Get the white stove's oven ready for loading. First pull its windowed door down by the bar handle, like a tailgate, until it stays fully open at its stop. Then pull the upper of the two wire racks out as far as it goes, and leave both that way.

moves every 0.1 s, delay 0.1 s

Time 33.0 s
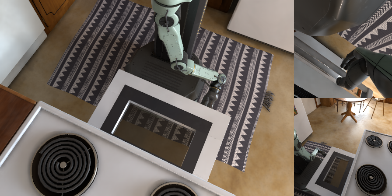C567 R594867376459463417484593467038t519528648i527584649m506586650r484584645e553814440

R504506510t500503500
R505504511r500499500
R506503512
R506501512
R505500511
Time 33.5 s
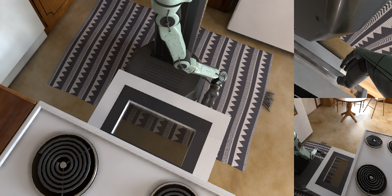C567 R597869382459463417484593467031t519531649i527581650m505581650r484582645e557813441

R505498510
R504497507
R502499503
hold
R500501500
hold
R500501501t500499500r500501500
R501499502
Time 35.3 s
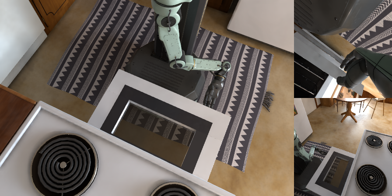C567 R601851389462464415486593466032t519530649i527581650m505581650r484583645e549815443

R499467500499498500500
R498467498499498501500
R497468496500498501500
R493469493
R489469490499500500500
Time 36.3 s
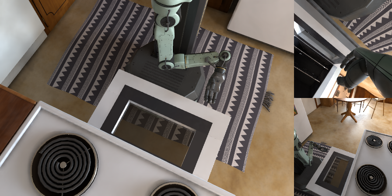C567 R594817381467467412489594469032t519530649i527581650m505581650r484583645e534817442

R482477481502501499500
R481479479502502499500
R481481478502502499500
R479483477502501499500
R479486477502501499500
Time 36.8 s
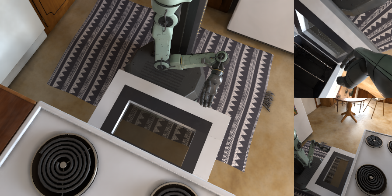C567 R583804370464471411490596473032t519530649i527581650m505581649r484583645e529817442

R478488477502502500500
R477490477502502500500
R476490478502501499500
R475490479502501499500
R475490478502502499500
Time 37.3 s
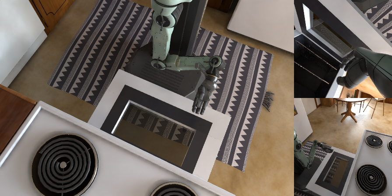C567 R570796357461476411491597478032t519530649i527581650m505581649r484583645e526817443

R475491476502502499500
R475492475502502499500
R475493475502502499500
R476493475502502499500
R477494475502501499500
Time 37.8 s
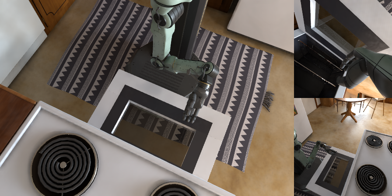C567 R555791344458480412492598482032t519530649i527581650m505581649r484583645e527817443

R478497474502501499500
R478499474
R479500475502500499500
R480499475
R480499473502500499500
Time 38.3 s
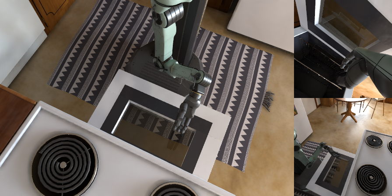C567 R542788330456484412493599485032t519530649i527581650m505581649r484583645e531817440

R481500472
R481500472501500499500
R481501471502500499500
R480501470
R479501470501499499500
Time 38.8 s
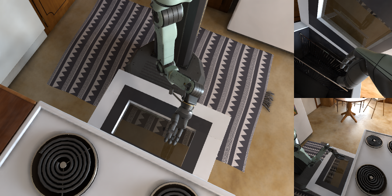C567 R531787314455486412495599488032t519530649i527581650m505581649r484583645e534816431

R481502471501499499500
R483502471502500499500
R485501473
R486501476
R489501480
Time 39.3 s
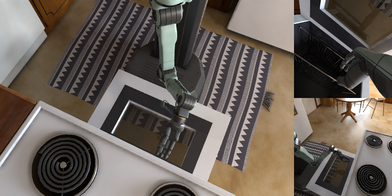C567 R521787299455489411496599490032t519530649i527581650m505581649r484583645e534814419

R491502483501500500500
R493501485
R494501488
R496501491
R497501494
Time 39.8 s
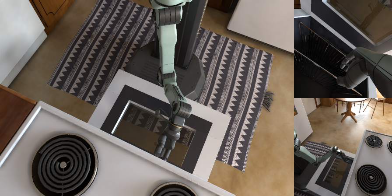C567 R516787290455489411496599490032t519530649i527581650m505581649r484583645e534812411

R499501497501500499500
hold
R500501500
hold
Rt500501500r500499500
R499501497
R498501494i500499500m500499500r500499500
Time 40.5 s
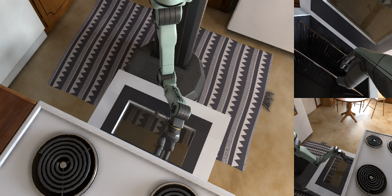C567 R515787288455491411497600491031t519530649i527581650m505581649r484582645e534811410

R497502490t500503500i500498500
R495502487t500501500i500499500r500499500
R494501485t500502500i500499500
R493500483t501506499i500497500m500498500r500498500
R493501482t500499500i500501500m500501500
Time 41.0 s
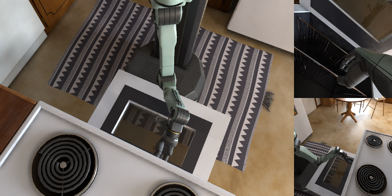C567 R513787282455490411496600491028t519533649i527580650m505580649r484581645e533810405

R493502482t500504499i500498499m500499500r500498500
R493502483t499499500i500499500
R493502483t500501500i500499500m499500500r500499500
R494501484t501508498i500496499m500498499r500499500
R495501486t500500501i500499500m500498500
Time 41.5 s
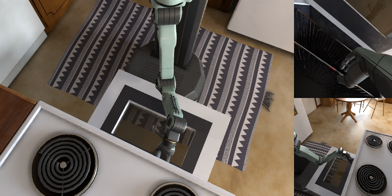C567 R508788272455490411496600491023t519536648i527578650m505579649r484578645e532807398

R496500489t500501500m500499500
R497501492t499496501i500502501m500501501
R499501495t500501500m500501500
Rt500506498i500497499m500498499
Rt500499500i501500500m500500501
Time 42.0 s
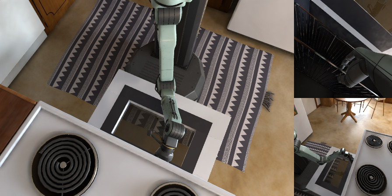C567 R507788266455490411496600491021t520537648i527577650m505579650r484578645e532804393

Rt500496501m500499501
Rt500496502i500501501r500499500
Rt500502501i500496501m500496500r500495500
Rt500505500i500495500m500494500
Rt500506500i500493500m500494500r500495500
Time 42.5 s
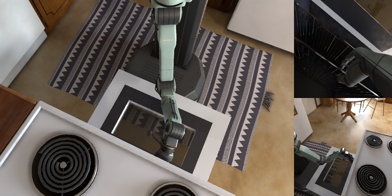C567 R507787266455490411496600491020t520537649i527576650m505576650r484576645e532804393

Rt500505500i500493500m500494500r500495500
Rt500505500i500494500m500494500r500495500
Rt500505500i500493500m500494500r500495500
Rt500505500i500494500m500494500r500495500
Rt500504498i500497498m500499499r500494500
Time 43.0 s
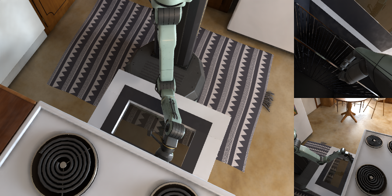C567 R507787266455490411496600491002t520545649i528566651m505566650r484568645e532804393

Rt501514494i499492495m500498497r500494500
R500501500t503527488i499487493m501495496r500496498
Rt504534483i499483492m501492496r501494497
Rt503532485r501493497
Rr501495498
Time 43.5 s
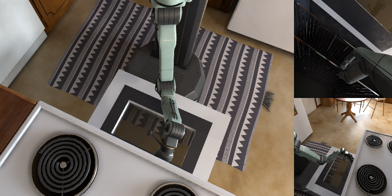C567 R507787266455490411496599491000t521550647i529561649m506560647r484563645e532804393

Rm500498499r501495498
R500504502i493483492m500498499
R501504504
R501504507
R501503510t500532484
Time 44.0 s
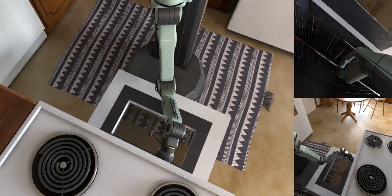C567 R508787266456490411497599490000t523549648i535559648m506557646r484560644e532804393

R502504511501500501500
R503504512
R504504513
R505504514
R506504515i492483492
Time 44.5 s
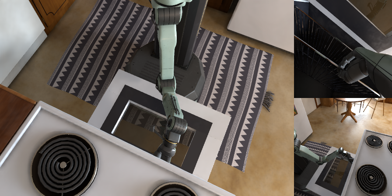C567 R510787272456489411497599490000t522549648i534559648m506557646r484560644e533807397

R506504515
R507504515t503532485m500498499r500496498
R508504515i500484492
R508504515i501483492
R509504516i502482491r501495498
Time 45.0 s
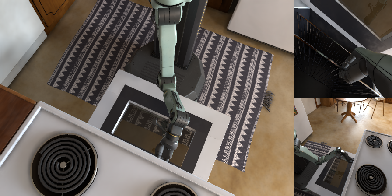C567 R513786280456489411496599490000t519551647i524560649m506556645r483560644e534809403

R510504517i502481491
R509504517i501481491m500498499
R509504515t504530485
R509505515
R509504515t501530486
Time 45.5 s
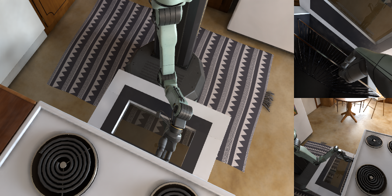C567 R517786288456489411496599490000t522552647i526560649m506556645r483559644e534811409

R508504515
R508504515t500529486
R508505516t500530485m500498500
R508505515
R507505514
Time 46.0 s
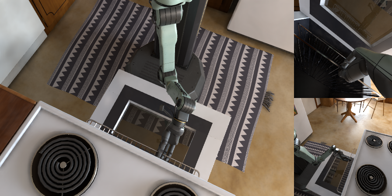C567 R521786296456489411496599490000t521552648i526560649m506555646r483559644e535813415

R506505512
R505505511
R504505509
R504505508t500529486i499481491
R503505506m500498499r502495498
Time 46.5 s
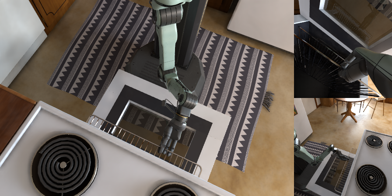C567 R524786301456489411496599490000t521552648i527560649m506555646r483559644e535814420

hold
Rt499529485r501495498
Ri497482491
Rt499530485i497481491
R501504503
R502504507
